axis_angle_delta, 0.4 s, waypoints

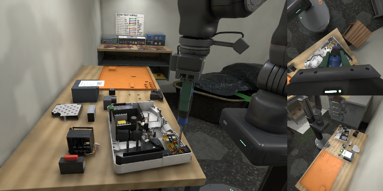R 433 150 195, 0 1 -100, 44 90 0, 32. Camera 566 523 379, -7 -91 -41, -100 6 5

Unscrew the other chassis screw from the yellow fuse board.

position: 0.0 0.0 -0.2; rotation: -0.01 -0.01 1.00 41.1; gripper: 2.2
